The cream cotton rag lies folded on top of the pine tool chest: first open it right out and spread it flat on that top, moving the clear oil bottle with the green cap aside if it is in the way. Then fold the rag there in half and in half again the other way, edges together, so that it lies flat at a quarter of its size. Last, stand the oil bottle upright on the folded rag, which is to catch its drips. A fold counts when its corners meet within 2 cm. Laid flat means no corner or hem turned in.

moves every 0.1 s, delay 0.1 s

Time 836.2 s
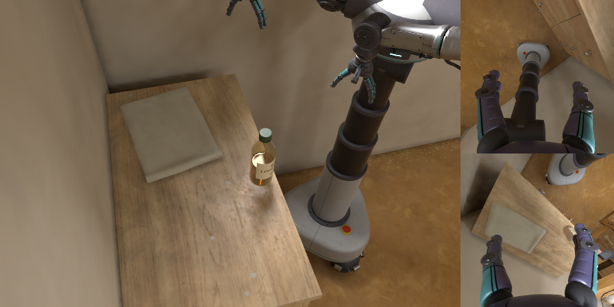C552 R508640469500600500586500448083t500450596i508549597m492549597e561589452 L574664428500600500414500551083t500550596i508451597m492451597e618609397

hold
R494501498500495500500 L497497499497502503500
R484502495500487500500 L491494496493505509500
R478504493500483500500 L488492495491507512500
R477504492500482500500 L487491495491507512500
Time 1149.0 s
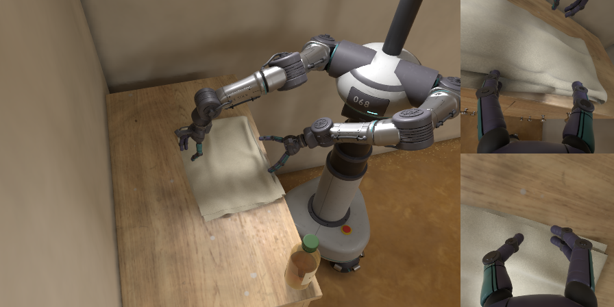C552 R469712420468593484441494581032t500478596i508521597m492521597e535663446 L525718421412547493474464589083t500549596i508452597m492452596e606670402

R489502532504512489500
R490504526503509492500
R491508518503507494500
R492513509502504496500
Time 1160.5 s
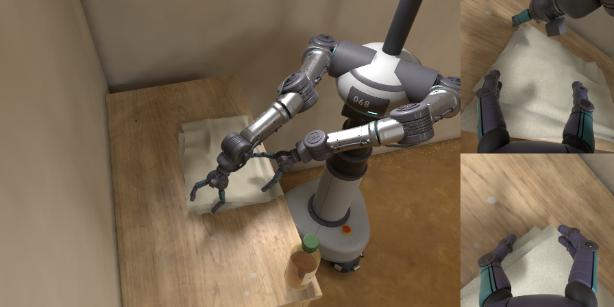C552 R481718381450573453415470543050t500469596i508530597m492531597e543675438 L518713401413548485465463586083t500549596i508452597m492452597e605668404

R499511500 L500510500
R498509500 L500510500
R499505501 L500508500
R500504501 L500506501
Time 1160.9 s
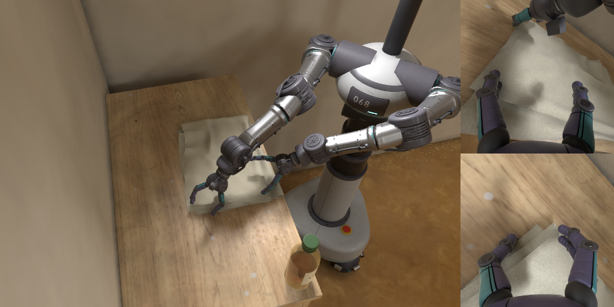C552 R481721380450573453415470543050t500469596i508530597m492531597e542677438 L518716401413548485465463586083t500549596i508452597m492452597e605671403

L501504501
Rt500499500 L504503502
L508502503
L511502503
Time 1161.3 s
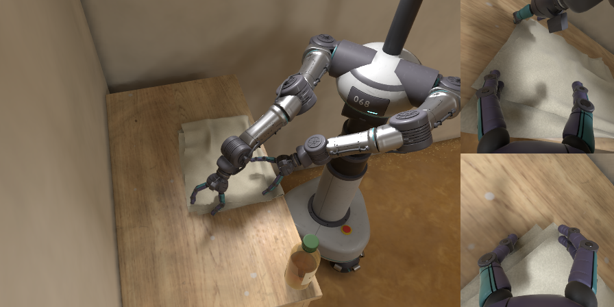C552 R481721380451573452415470543049t500470596i508530597m492531597e542677438 L519717402413547485465464586083t500549596i508452597m492454598e605672402

L512502503m500496499
Rt500498500 L512501504m500494498
L510501503
R499503501501499501500 L506501502m500493497
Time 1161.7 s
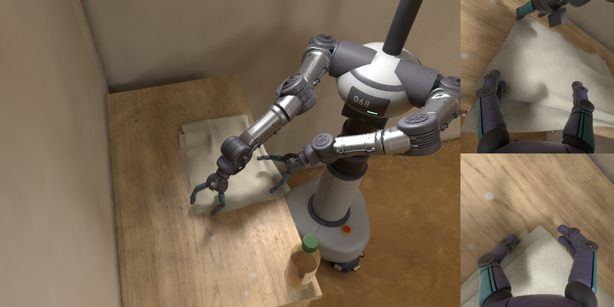C552 R481721380451573452415470543049t500470596i508530597m492531597e542677438 L524717403413547485465463586083t500549596i508452597m492456598e609671399

Lm500492497
Rt500498501 Lm500491497
Lm500491497
Lm500491496
R499498501
R501493501t500498500 L500501499m500490495
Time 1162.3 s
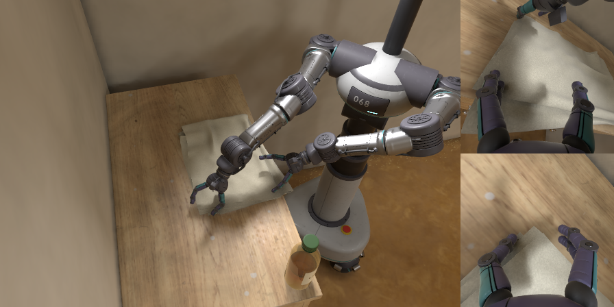C552 R481721380451572452414470542050t500469596i508530597m492531597e542677438 L525717403413547485465463586083t500549596i508452597m492454598e610671398

R513492501502501500500
R524495502503501498500t500501500
R517500502 Lm500491496
R506504501t500501500 Lm500491496
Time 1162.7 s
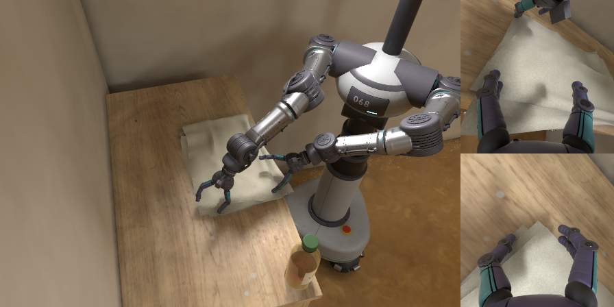C552 R486719381451574454414470542051t500468596i508530597m492531597e547672436 L525717403413548485465463586083t500549596i508452597m492452597e610671398

R501504500
L500501500
hold
hold
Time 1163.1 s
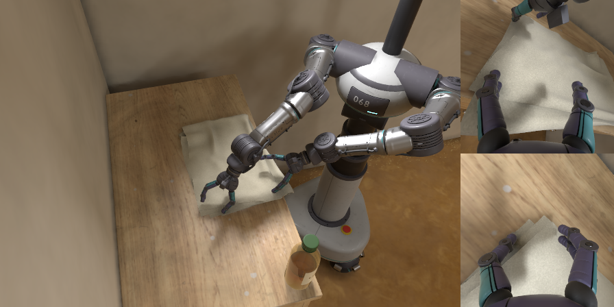C552 R488720381452575455414470542050t500469596i508530597m492531597e549672436 L525717403413548485465463586083t500549596i508452597m492451596e610671398

R500494500i500499500m500499500 L500494500
R500489500t500504500i500495500m500495500 L500487500
R501492498498499496500t500507500i500492500m500492500 L496484499m500499499
R502498496495498492500t500510500i500490500m500489500 L492485498m500505503
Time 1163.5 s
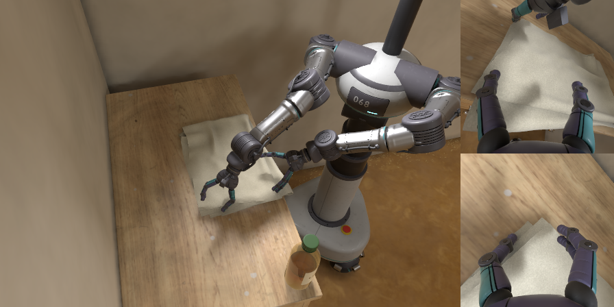C552 R488717381452575454414471542046t500471596i508527597m492528597e549671436 L525714403413548485465463586083t500549596i508452597m492444593e610668399

R502501495494497490500t500504500i500495500m500495500 L493491499m500507503
R503502494493496488500t500505500i500495500m500495500 L498497500500500501500
R504502494492496487500t500504499
R503502494492497488500t500513496i500491498m500491498
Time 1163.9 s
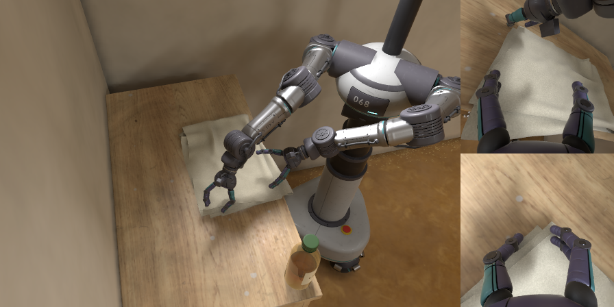C552 R489718378468577445409490539031t500478596i508520597m492520597e544670438 L523710402413547485465463586083t500549596i508452597m492451596e609665401

R503501495493497489500t500501500i500499500m500499500 L500499501
R502502496495497491500t500499500
R501506497497498495500t500496502
R501510499 L500500500
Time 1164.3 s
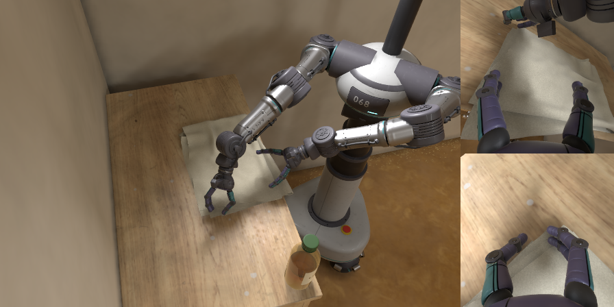C552 R491719376481575437407507536024t500482595i508517597m492518596e538673441 L523710403413547485465463586083t500549596i508452597m492452597e609665401

R501509500
R500506500
hold
R500503501m500500501
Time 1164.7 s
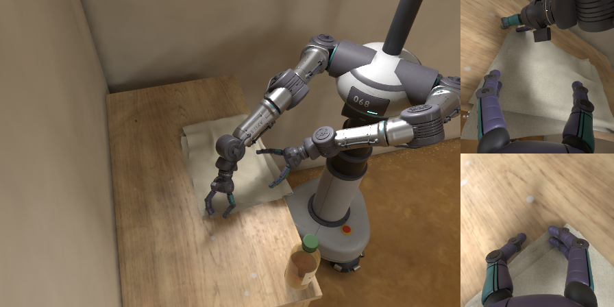C552 R491722376482575436407508535026t500481596i508518597m492518596e537675441 L523710403413547485465463586083t500549596i508452597m492452597e609665401

R499503504
R499503507
R499503508
R498503508
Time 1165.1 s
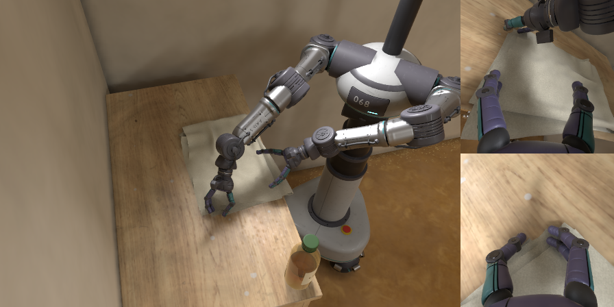C552 R490722377482575436407507535025t500481596i508518597m492515596e537673441 L523710402413547485465463586083t500549596i508452597m492452597e609666401

Rm500504502
Rm500506502
Rm500507502
Rm500508502
R500503501501500500500m500509502
R500503502503500505500m500510503
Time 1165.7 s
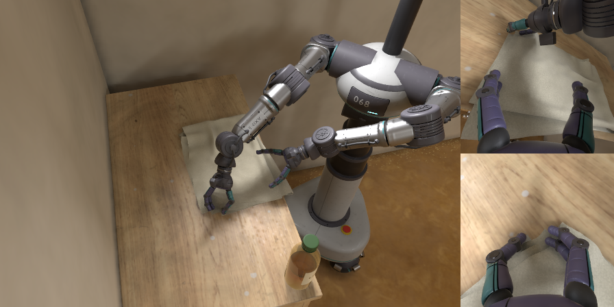C552 R490722379482575436407507535024t500481596i508518597m492514596e537672441 L523710402413547485465463586083t500549596i508452597m492452597e609666401

R500504502506500510500m500511503
R501505501509500513500m500512503
R501505500510500515500m500512502
R501504500509500515500
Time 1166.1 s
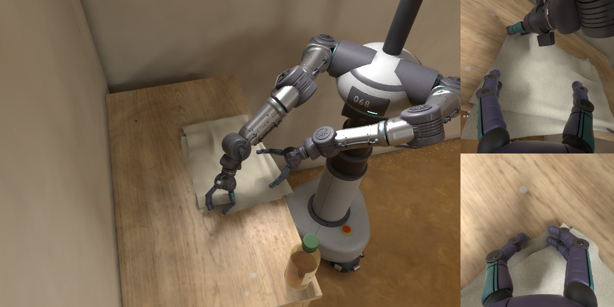C552 R490722379470577443407489535025t500481596i508518597m492517597e541671439 L523710403413547485465463586083t500549596i508452597m492452597e609666401

R500502500508501514500m500509501
R500502501509501514500m500498499
R500502500509500514500t500501500i500499500m500498499
R500503500505500509500t500506499i500495499m500493498
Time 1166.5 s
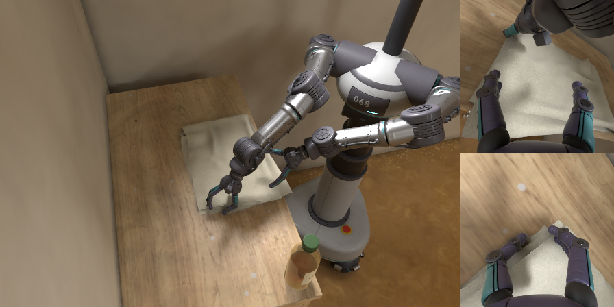C552 R491722379453575453412465532028t500482596i508518597m492525598e549673436 L523710402413547485465463586083t500549596i508452597m492452597e609666401

R499503501t500498500i500501500m500494499
R498502501501500501500i500502500
R499501501t500493501m500498500
Rt500493502i500501500
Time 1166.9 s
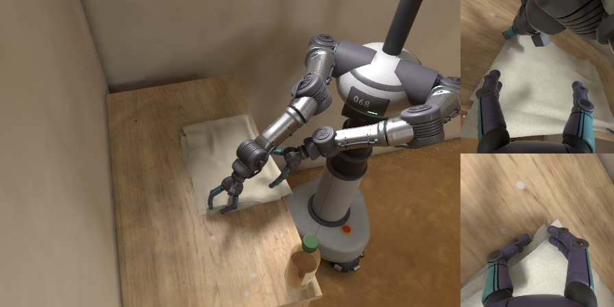C552 R491722379450574455414460531022t500485594i508518597m492519597e551674435 L523710403413547485465463586083t500549596i508452597m492452597e609665401

R500502500501500501500t500492502 L496501499
R500502500502500502500 L492503498
R497502500501500502500t500491502 L493502498
R493503499499500502500t500490503 L497501499
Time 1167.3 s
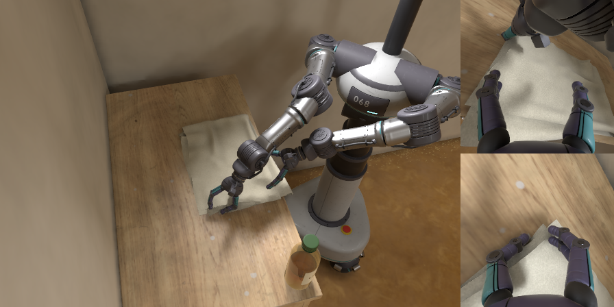C552 R490722379448573456414458530023t500484595i508518597m492518597e551674435 L521711402413547485465463586083t500549596i508452597m492452597e608666402

R489503498498500502500
R486504497497499502500t500491503
R485505497497499502500t500491502
R485505498497499502500
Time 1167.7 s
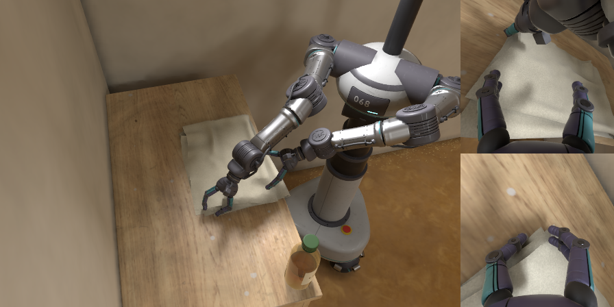C552 R486721378447570452415457531026t500481596i508518597m492518597e548676435 L521711402413547485465463586083t500549596i508452597m492452597e607667402

R486505498498499502500
R488505499499499502500
R492506500499500502500
hold
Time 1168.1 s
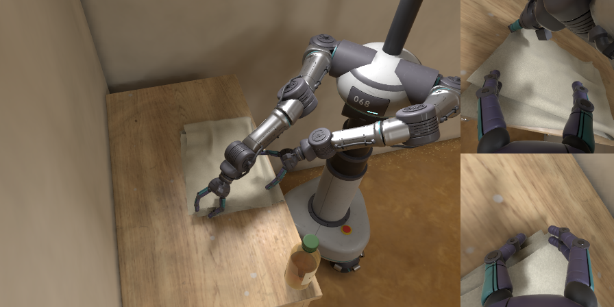C552 R482721377446566448416456531027t500480596i508518597m492518597e543679437 L521711402413547485465463586083t500549596i508452597m492452597e607667402

hold
Rt500494502
hold
hold
L498501499
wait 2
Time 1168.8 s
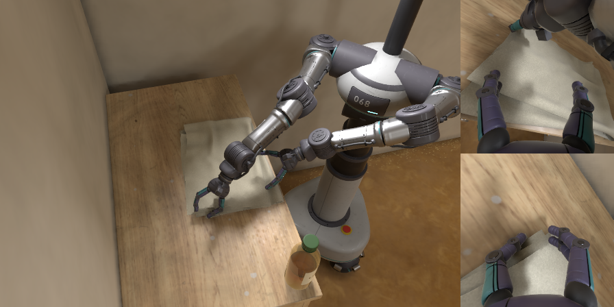C552 R481721377446566448416456532026t500481596i508518597m492518597e542680437 L520711402413547485465463586083t500549596i508452597m492452597e607667402

L505507493500498499500
L509513488500496499500
L506514491500497500500
L500513497
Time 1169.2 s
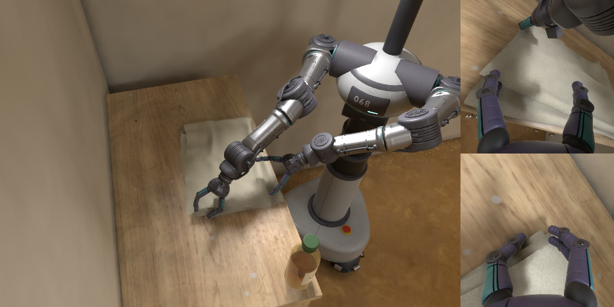C552 R481721377446566448416456532026t500481596i508518597m492518597e542680437 L523715399414547482462463585083t500549596i508452597m492452597e608669400

L498509499
Rt500494501 L499505500
L502503500
L505502502
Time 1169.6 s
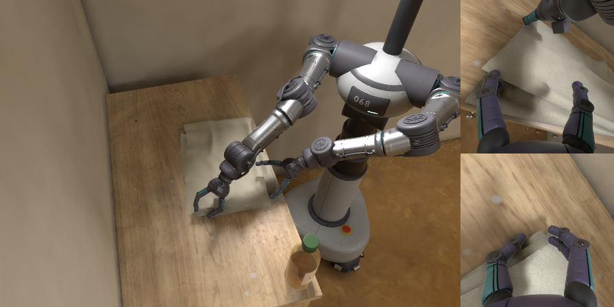C552 R481721377446566448416456532026t500481596i508518597m492518597e542680437 L523718398414547481462463585083t500549596i508452597m492453597e609672399

R498505501 L508502503
L510502502m500497499
L509502502m500495499
L508501502
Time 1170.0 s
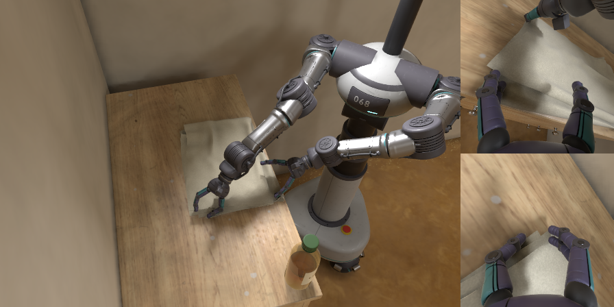C552 R481721377446566448416456532027t500481596i508518597m492518597e542680437 L527718399414547482462463585083t500549596i508452597m492457598e611672397

Rt500495501 L505501502m500492498
Lm500491497
Lm500490496
Lm500489495
Lm500488495
L502502500m500488495
Rt500496501 L504502500m500488494
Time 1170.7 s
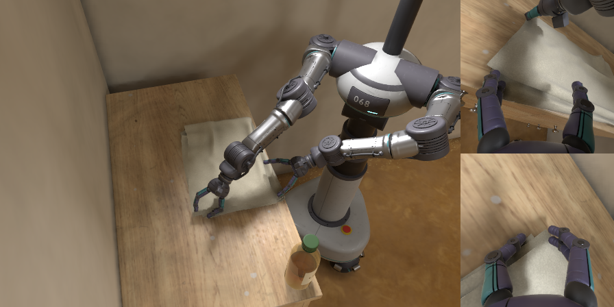C552 R481721377446566448416456532027t500481596i508518597m492518597e542680437 L528718400414547482462463585083t500549596i508452597m492456598e613672396

Rt500496502 L504502500m500488494
R498504501 Lm500487494
R498499501 Lm500487494
R499495501501500500500 Lm500487494
